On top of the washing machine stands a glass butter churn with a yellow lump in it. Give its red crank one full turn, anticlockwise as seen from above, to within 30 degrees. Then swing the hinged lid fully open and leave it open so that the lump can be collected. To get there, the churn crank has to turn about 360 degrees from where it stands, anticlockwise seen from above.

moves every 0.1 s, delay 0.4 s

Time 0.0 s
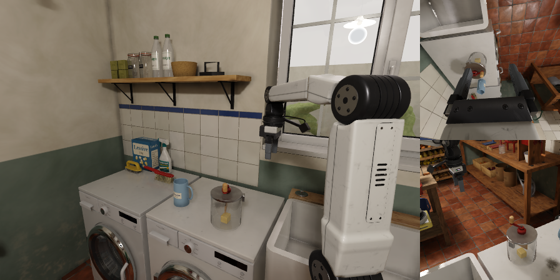C514 R549558418501600499448500414068

hold
R497502504500499500500
R491506511500498500500
R482512522500495500500
R473518535500492500477
R467524543500491500500
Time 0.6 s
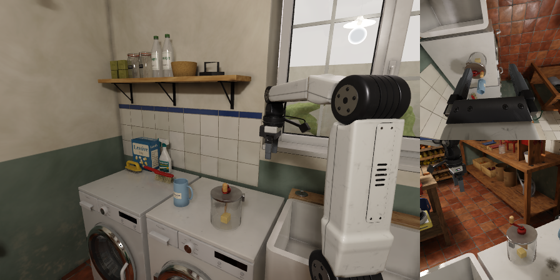C514 R549558418501600499448500414068

R466529544500491500460
R466533544500491500477
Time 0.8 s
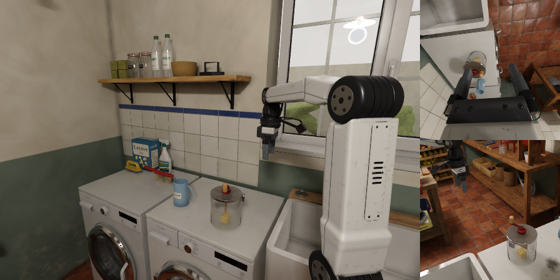C514 R546560421501600499450500413068

R466537544500490500473
R466542545501490501500
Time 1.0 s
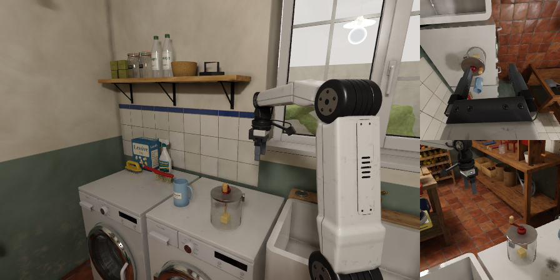C514 R540564429501600499456500410055

R467547546501491501500
R471543540501492500500
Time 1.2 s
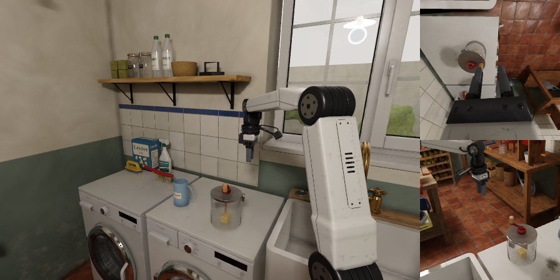C514 R533570438501600499462499407023

R477534531500493500500
R485521519
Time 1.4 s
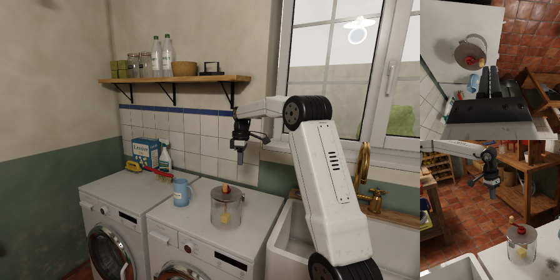C514 R526578448502600499469499405000

R493510509
R498502503501499500500
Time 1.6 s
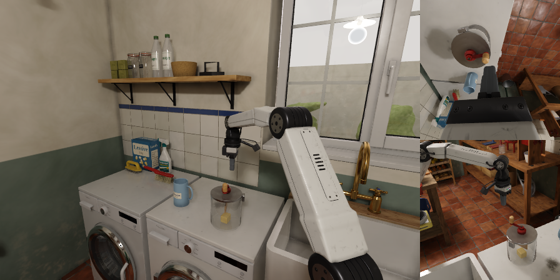C514 R519588457501600499475499403000

hold
hold
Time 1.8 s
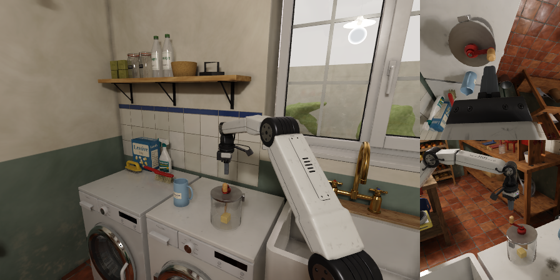C514 R514595463501600499480499402000

R487505501
R475510503
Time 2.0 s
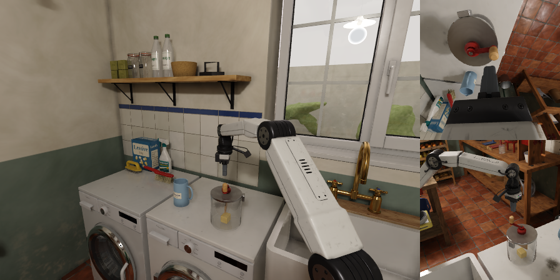C514 R513596464501600499480499402000

R476516503
R487520502
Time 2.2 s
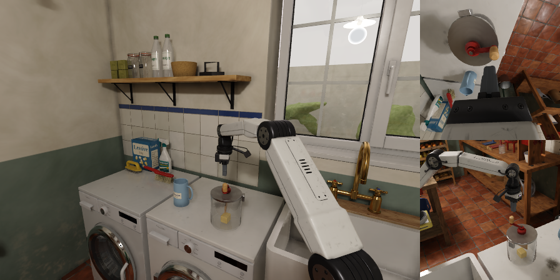C514 R513596464501600499481500402000

R495525500
R500526498
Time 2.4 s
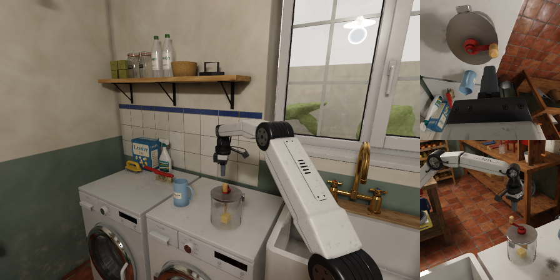C514 R509597464501600499481500402000

R504521496
R508515493
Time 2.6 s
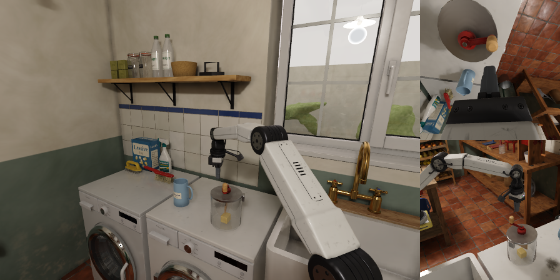C514 R505601465501600499481500402000

R513508492
R518504492
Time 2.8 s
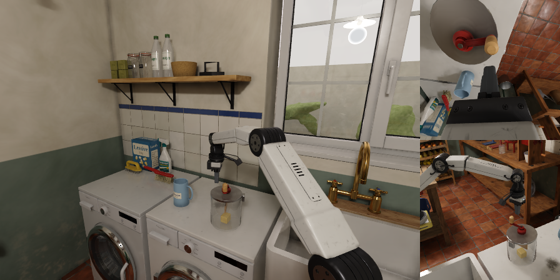C514 R504606465501600499481500402000

R525502494
R531500497
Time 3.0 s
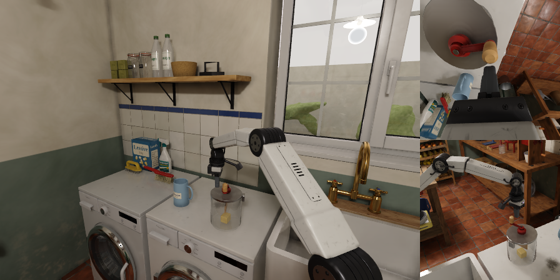C514 R506611464501600499481500402000

R534500503
R534500509
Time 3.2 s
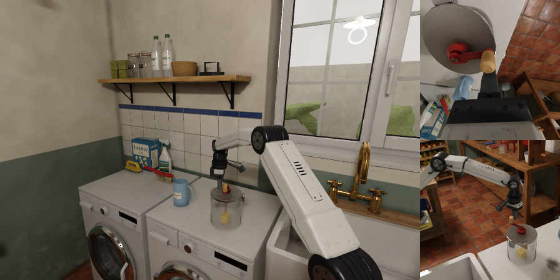C514 R509612462501600500481500402000

R530500517
R526500523
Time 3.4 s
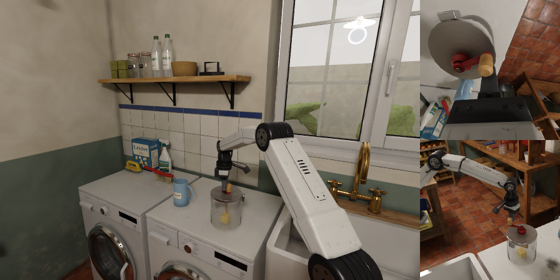C514 R514612461501600500481500402000

R519500529
R512500533501499500500
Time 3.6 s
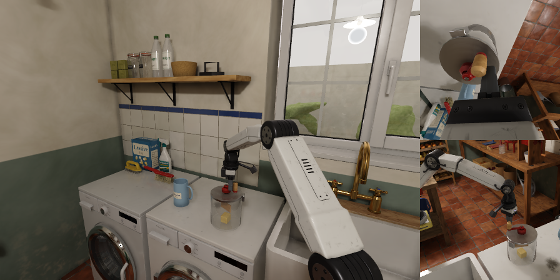C514 R521612462501600500481500402000

R503500535504499501500
R495500535509500502500
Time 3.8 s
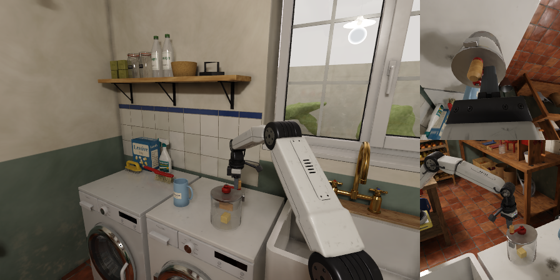C514 R528612466501600499481500402000

R486500533514500503500
R479500530517500504500
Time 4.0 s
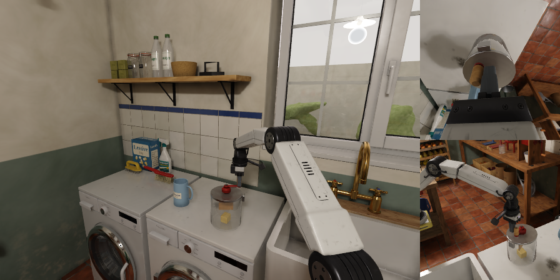C514 R531612473501600499481500402000

R473500525517500504500
R469500519515500504500
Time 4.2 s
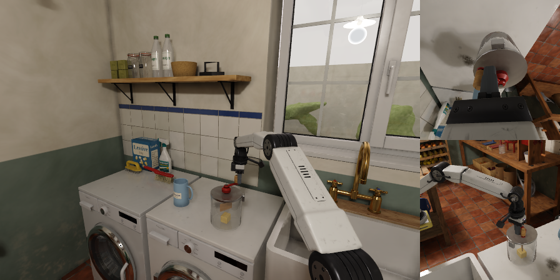C514 R531612480500600503481503402000

R465500510511499504500
R465500502506499503500
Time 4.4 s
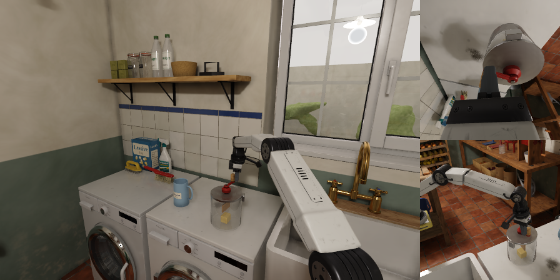C514 R528612487498599514481514403000

R466499493501500502500
R470500486497500501500
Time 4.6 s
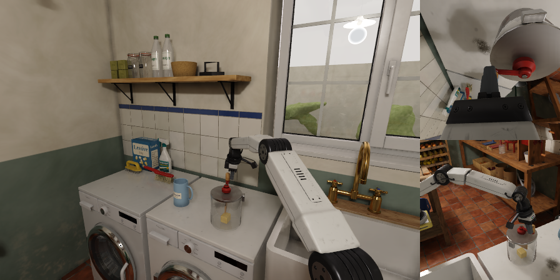C514 R522612492495596526481525405000

R474500478493499500500
R479500472489499498500
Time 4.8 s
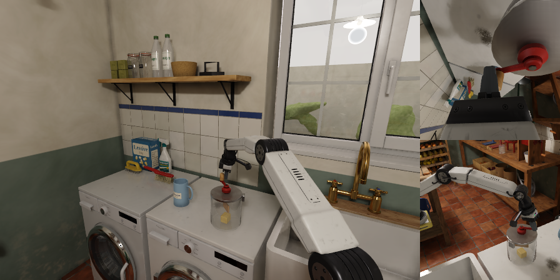C514 R515612493492594532481530407000

R487499467485500495500
R494500465483500494500
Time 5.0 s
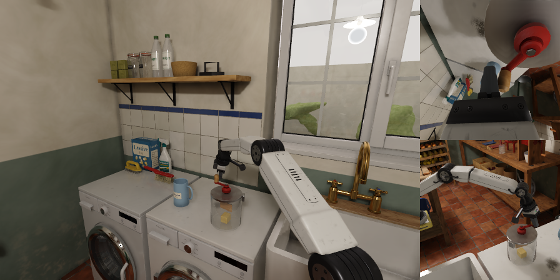C514 R508612491491594532480530407000

R503500464484500494500
R510501465487500495500
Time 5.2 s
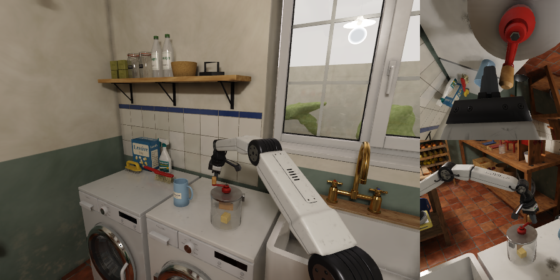C514 R503612486491596526481524405000

R517500469492500497500
R520500475497499499514
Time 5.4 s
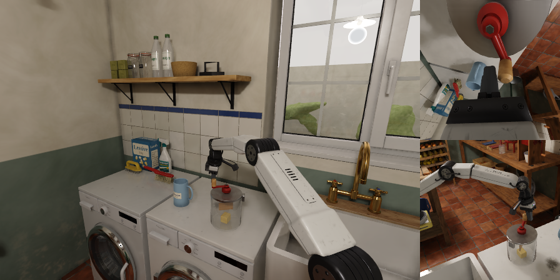C514 R500612479495599515482514403000

R518499484499500500508
R512500491500500499540
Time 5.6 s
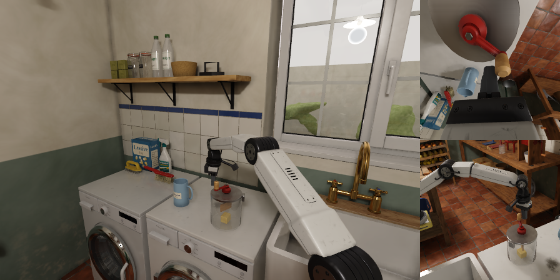C514 R501612472500600504482504402000

R505500497500499493535
R500500499500497486500
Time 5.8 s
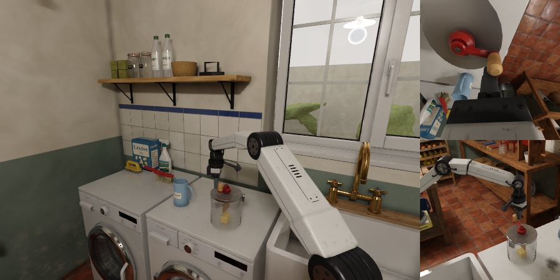C514 R505612465501600500482500402000

R498500500500495476500
R500500500500494469500
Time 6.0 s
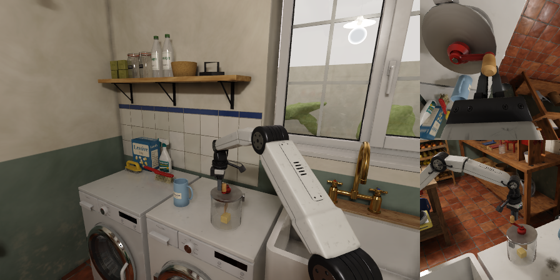C514 R508612462501600499482500402006

R500500500500494466500
R500500500500494466500
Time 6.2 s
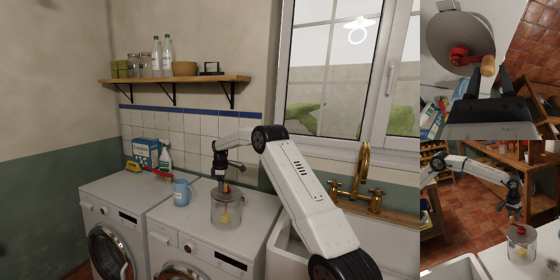C514 R509612462508600500484501401041

R499500500500494466500
R500499500500494466500
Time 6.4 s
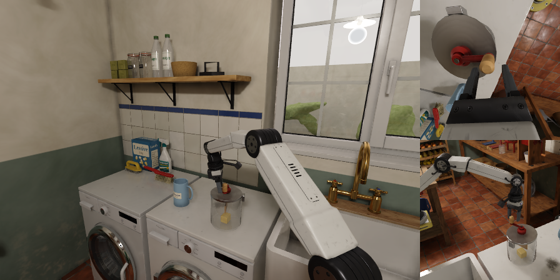C514 R509612462527596500488504401042

R502499500500494466500
R505498501501494466500
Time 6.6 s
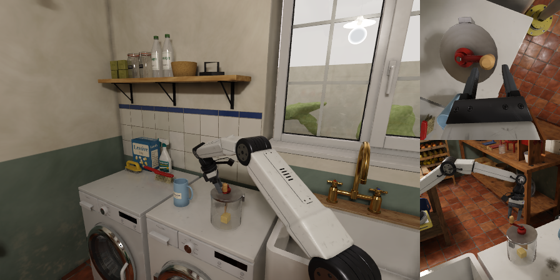C514 R509612462550587502494506400042

R511496501500494466500
R515493501500494467500
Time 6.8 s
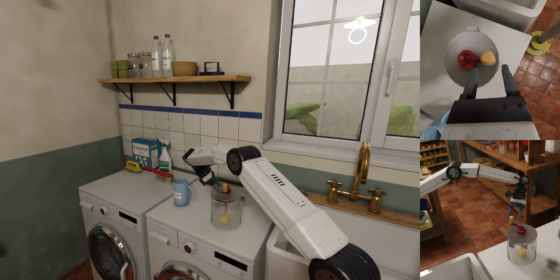C514 R509612462569572505500507400042

R516493501500495472500
R513494501500496480500
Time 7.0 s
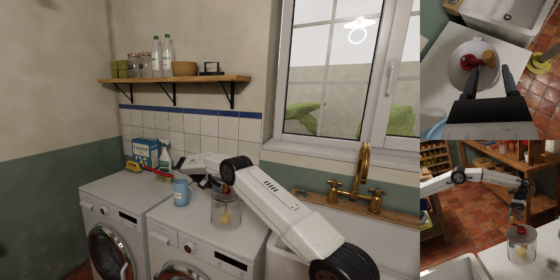C514 R510612462585553508506506400042

R509496501500497488500
R505498500500499493500
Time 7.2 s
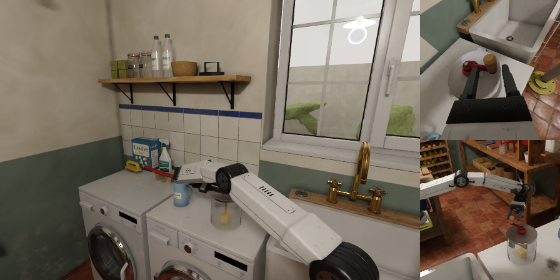C514 R513611462595530512511504401042

R503499500
hold
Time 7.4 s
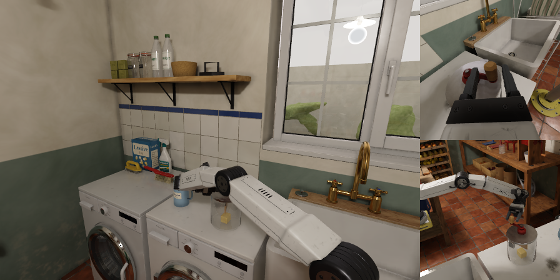C514 R516609462598512516515502401042

hold
hold
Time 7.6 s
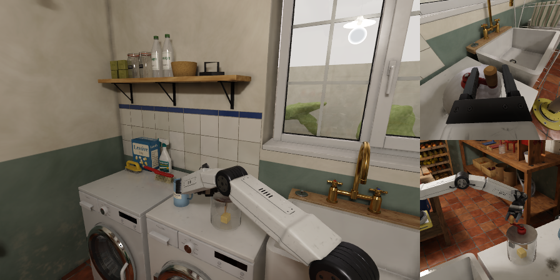C514 R518609462598505517517501402042

R499500500500500500460
R499500500500500500460
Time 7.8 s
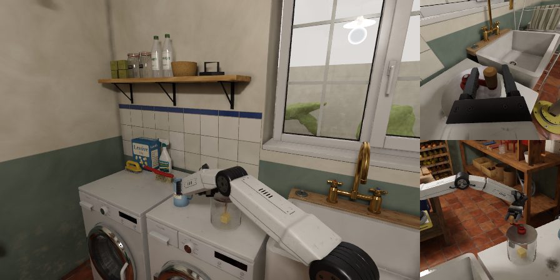C514 R518608462598503517517500401042

R500500500500500500468
hold
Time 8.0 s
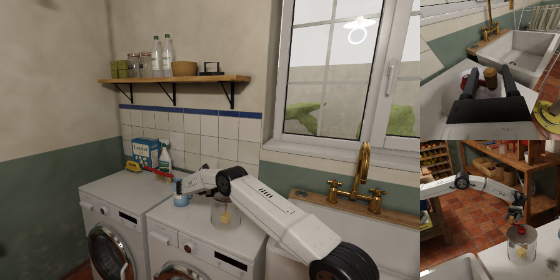C514 R519608462598503517517500401042

R502499501500499502500
R504498500501499505500
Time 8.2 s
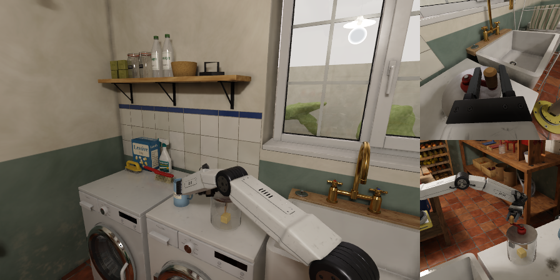C514 R518608462598503517517500401021

R508494499502500512500
R513490498503501520500
